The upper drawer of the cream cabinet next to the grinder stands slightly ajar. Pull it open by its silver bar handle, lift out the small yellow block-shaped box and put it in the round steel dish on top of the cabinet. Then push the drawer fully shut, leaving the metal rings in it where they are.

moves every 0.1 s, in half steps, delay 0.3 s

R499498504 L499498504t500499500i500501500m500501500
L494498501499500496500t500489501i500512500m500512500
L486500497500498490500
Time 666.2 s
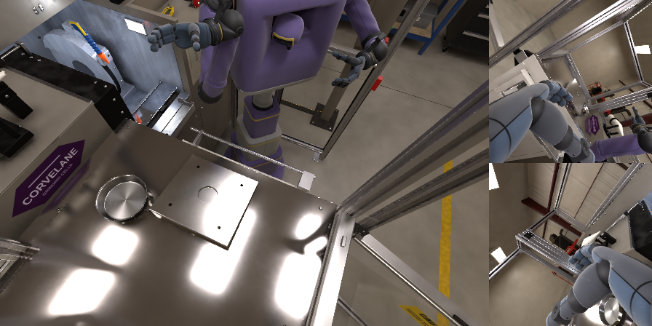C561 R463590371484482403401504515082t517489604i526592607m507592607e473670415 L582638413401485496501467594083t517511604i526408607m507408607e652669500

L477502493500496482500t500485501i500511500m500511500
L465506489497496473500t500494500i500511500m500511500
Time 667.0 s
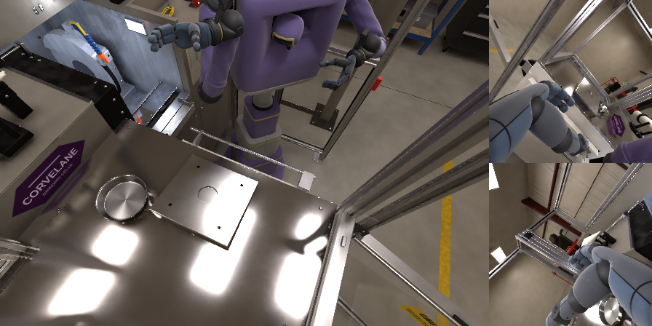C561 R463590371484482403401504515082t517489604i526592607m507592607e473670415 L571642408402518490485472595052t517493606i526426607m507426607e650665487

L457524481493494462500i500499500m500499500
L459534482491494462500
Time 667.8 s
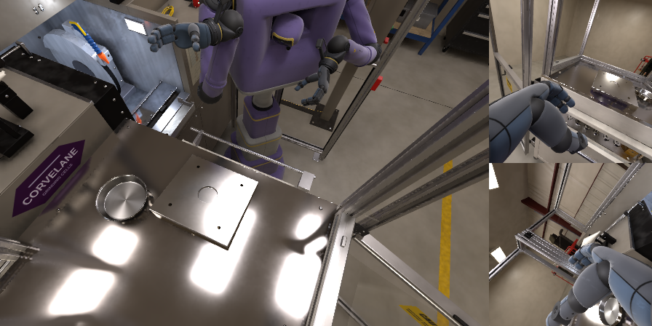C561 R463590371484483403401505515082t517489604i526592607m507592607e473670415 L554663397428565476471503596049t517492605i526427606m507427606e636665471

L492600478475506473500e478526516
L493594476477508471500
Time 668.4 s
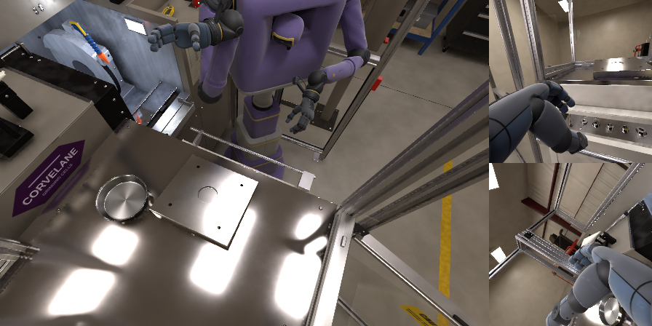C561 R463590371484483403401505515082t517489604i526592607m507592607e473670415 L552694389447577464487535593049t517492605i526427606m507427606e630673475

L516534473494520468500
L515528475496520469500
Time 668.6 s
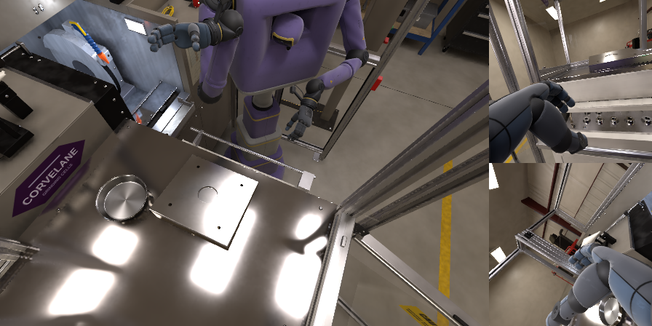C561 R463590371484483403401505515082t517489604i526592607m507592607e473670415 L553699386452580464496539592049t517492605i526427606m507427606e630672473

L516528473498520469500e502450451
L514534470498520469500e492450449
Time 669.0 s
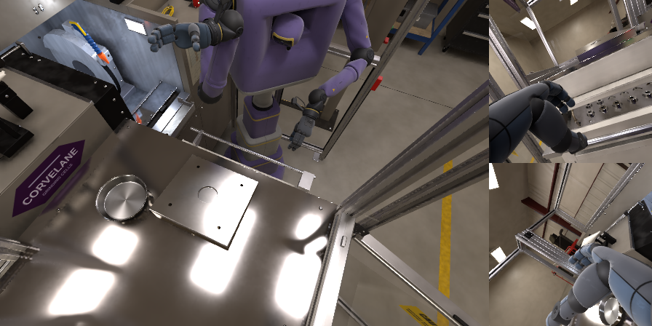C561 R463590371484483403401504515082t517489604i526592607m507592607e473670415 L557706380467589468519540590049t517492605i526427606m507427606e630663465

L500562471500512482500
L495562476500506490500
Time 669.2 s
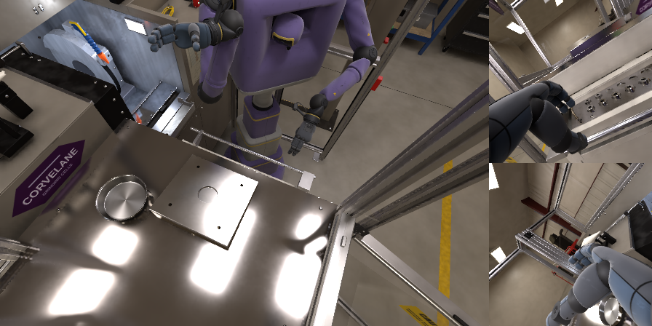C561 R463590371484482403401505515082t517489604i526592607m507592607e473670415 L558712376474591469530538588049t517492605i526427606m507427606e628659460

L490562480499502496500
L487562483
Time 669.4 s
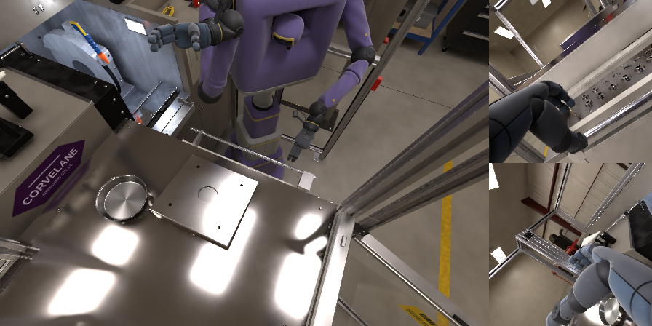C561 R463590371484483403401505515082t517489604i526592607m507592607e473670415 L558720371480593470537536586049t517492605i526427606m507427606e623659457

L489556485
L492546488
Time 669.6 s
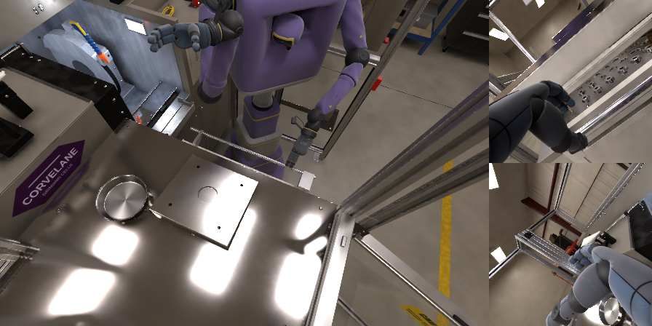C561 R463590371484483403401505515082t517489604i526592607m507592607e473670415 L557726370481593470538535585049t517492605i526427606m507427606e616661456

L495530493
hold
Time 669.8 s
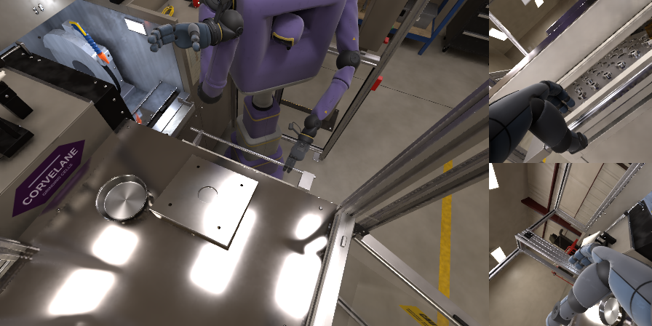C561 R463590371484483403401505515082t517489604i526592607m507592607e473670415 L556732368481593470538536585049t517492605i526427606m507427606e607663456

hold
hold
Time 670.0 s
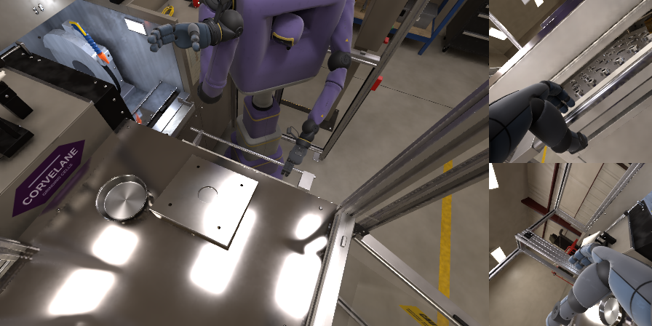C561 R463590371484483403401505515082t517489604i526592607m507592607e473670415 L555736366481593470538536585049t517492605i526427606m507427606e600664455

hold
hold
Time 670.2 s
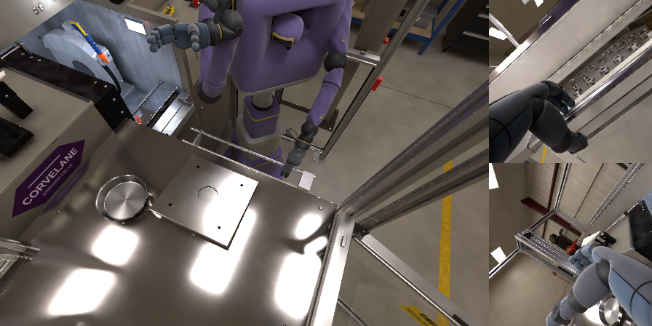C561 R463590371484483403401505515082t517489604i526592607m507592607e473670415 L555736366481593470538536585049t517492605i526427606m507427606e599664455

R513506498499502506500t500501500i500499500 L501502506t500494500i500505500m500505500
R527518495498504512500t500506502i500495501m500498501 L502508509
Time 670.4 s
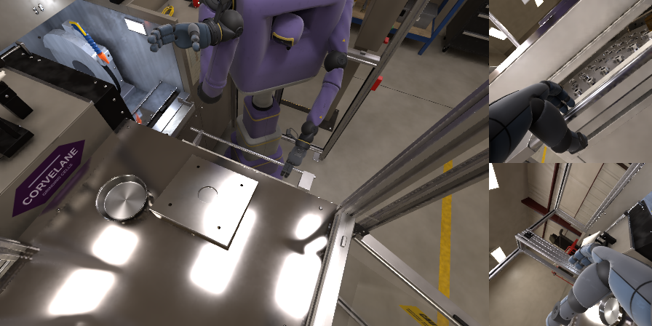C561 R463590371484482403401505515082t517489604i526592607m507592607e473670415 L555736366481593469538536585049t517492605i526427606m507427606e599664455

R547534489498506522500t500501500i500499500m500499500 L502512509i500505500m500505500
R562546484496508530500t500501500i500498500m500498500 L504516509t500496500i500505500m500505500
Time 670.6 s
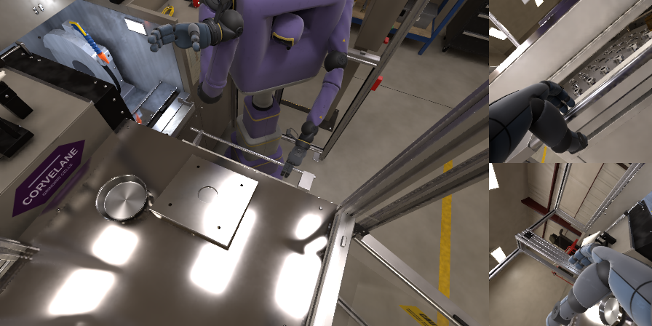C561 R464591371484482403401503516082t517489604i526592607m507592607e472671416 L555737366481593469538536585048t517492606i526428606m507428606e599664455

R571554482495508534500e476530540 L502514511t500496500i500505500m500505500
R575560482497508536500t500499500e477522532 L504510509500502500500i500505500m500505500
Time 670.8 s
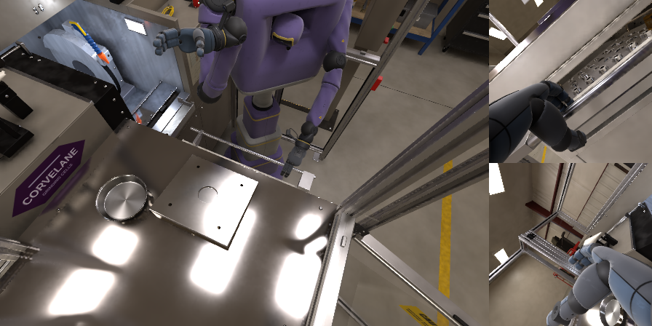C561 R468595369483480403402496518082t517492605i526590607m507590607e471674420 L555738367481593469538536585040t517487606i526432606m507432606e597665456

R573568484499506536500e477520532 L503504507t500496500i500505500m500505500
R568576485501504537500e477518534 Lt500496500i500505500m500505500
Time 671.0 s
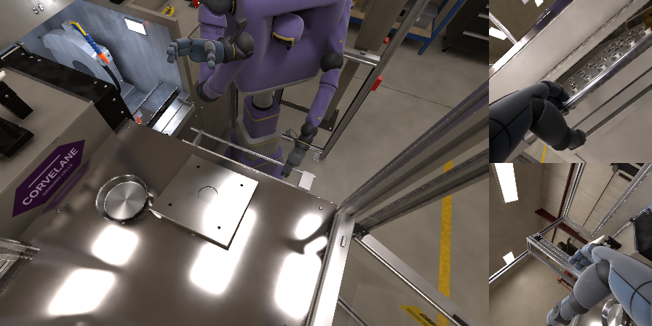C561 R475600367483476404404484522082t517492605i526589607m507589607e469678424 L556740367481593469538536585036t517486606i526435606m507435606e595665456

R561584492503498535500e470516537 Lt500496500i500505500m500505500
R553590500507494536500e465514540 Lt500496500i500505500m500505500
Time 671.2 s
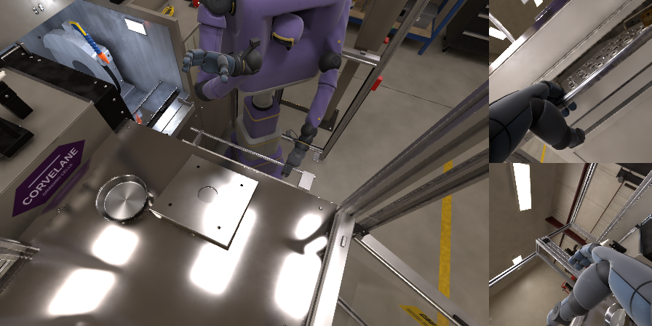C561 R483608365483474405407471524082t517491605i526589607m507589607e467680428 L556741367481593470539536585031t517484606i526437606m507437606e593665456

R539596510509492535500e456512544 Lt500496500i500505500m500505500
R527600518512488531500e447508549 Lt500496500i500505500m500505500
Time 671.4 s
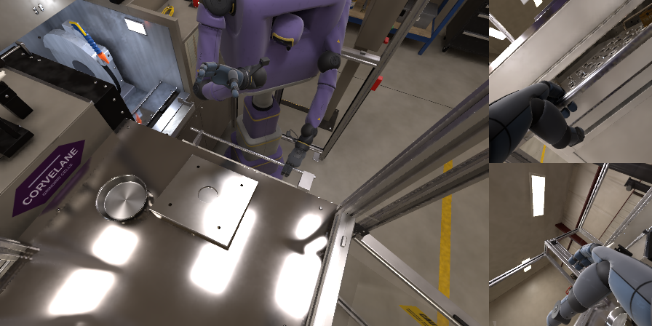C561 R490617363487473405412459524082t517491605i526589607m507589607e464682432 L556741367481593470539536585025t517481606i526440606m507440606e593665456

R513600527514482529500e432500554 Lt500496500i500505500m500505500
R498598538515478526500e419490557 Lt500496500i500505500m500505500
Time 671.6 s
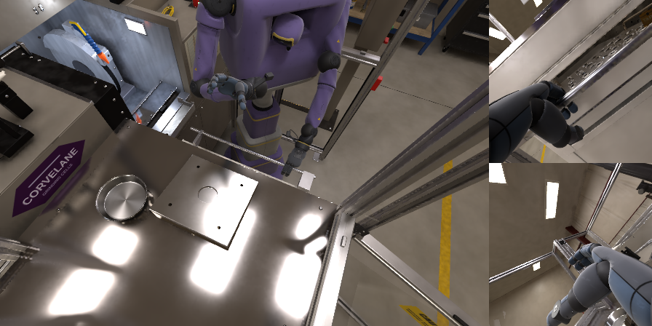C561 R496630364494476403419444519082t517491605i526589607m507589607e459683437 L556741367481593470539536585019t517479606i526444606m507444606e593665456

R484592548514476521500 L502496511t500496500i500504500m500504500
R475590552516474520500 L505496515t500495500
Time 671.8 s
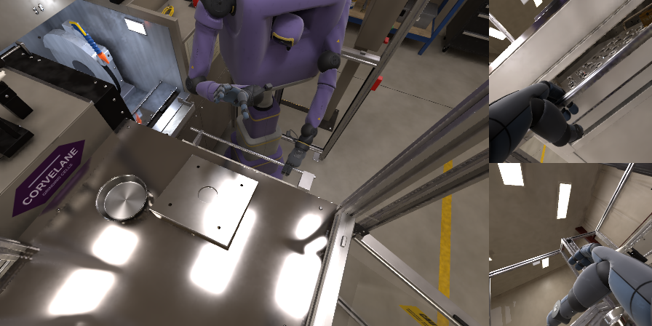C561 R497639366501480402423437512082t517491605i526589607m507589607e452683443 L556741367481593470539536585015t517477606i526446606m507446606e592665456

R471588553519474518500 L512496521t500495500
R469586553519476518500 L513496525t500499500
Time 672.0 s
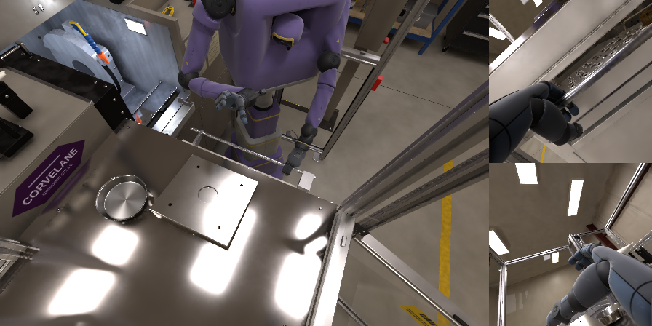C561 R495650370512486402428430502082t517491605i526589607m507589607e442681449 L555741368481593470539536585010t517475606i526449606m507449606e594665456

R467584553523480517500 L514498529502500498500t500495498i500504498m500502499
R465582554525482517500e436444522 L517500536t501490496i500510496m500507498
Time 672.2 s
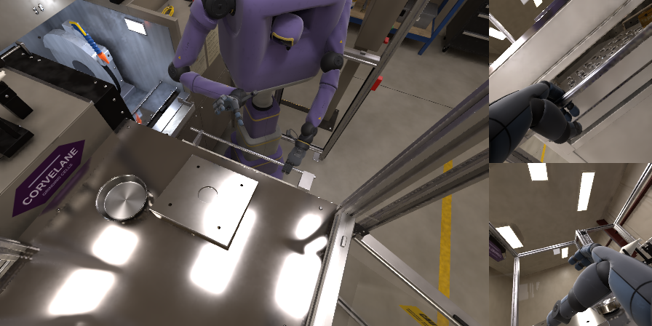C561 R493660376522494403434426490082t517491605i526589607m507589607e432677455 L556741370481593470539536585007t517472606i526450606m507450606e600667458

R464578556527484516500 L523500546t501484494i500515494m500510497
R463576554529486516500 L527500550500500500500t502483493i500517492m500511496
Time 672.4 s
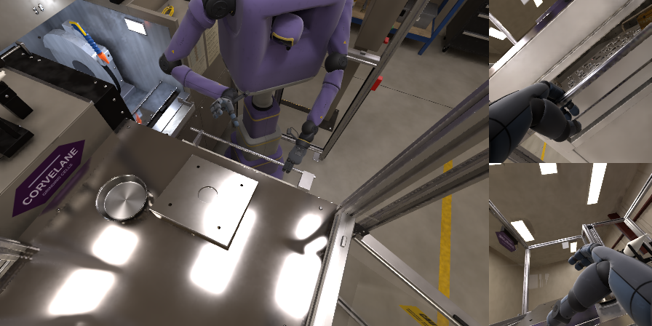C561 R488672382532507405442423475082t517491605i526589607m507589607e425671460 L557741372482594471539534586007t517470605i526448607m507448607e604668459

R461568549534490515500 L528500553t501487494i500516492
R463560542534494515500 L526500552500500500500t501494497i500511495m500505498
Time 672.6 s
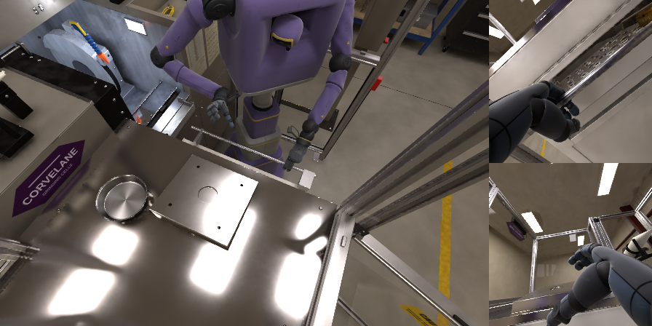C561 R485679386536515408447422467082t517491605i526589607m507589607e418665461 L558741374482594472539533586000t518463603i526450606m507450606e610670461

R465554534536496513500 L525500548t500501501i500506498m500502500
R466548528536498511500 L524500544500500500500t499509503i500500501m500499501
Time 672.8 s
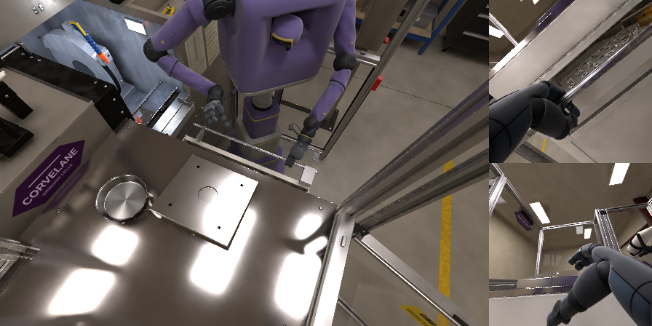C561 R481688391538528412453424455082t517491605i526589607m507589607e414659463 L561741379482594472539533586000t518459601i526453605m507453605e616671465

R466538526537500509500 L524500544t499510504i500496502m500497502
R467534524537502509500 L524500544502498500500t499508503m500497501
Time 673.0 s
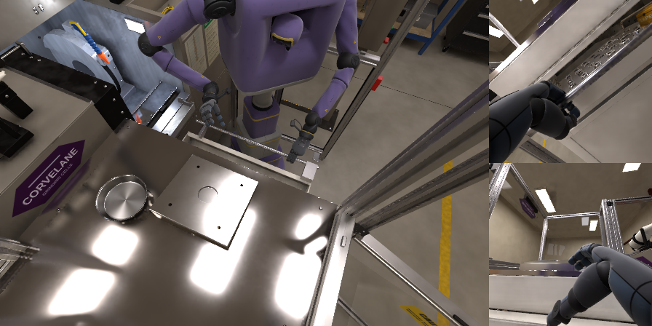C561 R477694395538542417457429444082t517491605i526589607m507589607e411654462 L563741384482595473539532586000t517460601i526453605m507453605e620673468

R469528522537502509500 L523500546t500504502
R471524523537504509500 L525500546500500500500i500504499
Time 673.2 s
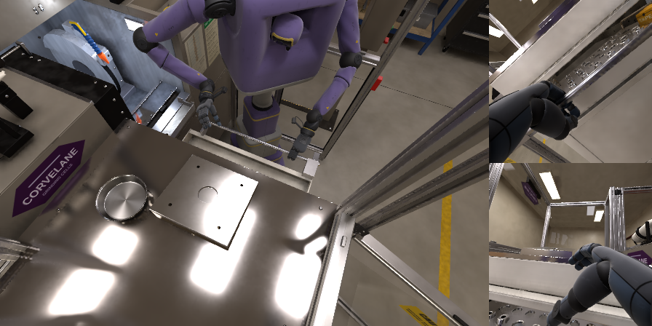C561 R473699397537554424459436435082t517491605i526589607m507589607e408648461 L564741388482595473540532586000t517465604i526450607m507450607e624674471

R471522523535504509500 L525500546i500507498m500507498
R471520521535504509500 L524500544i500509497m500509497
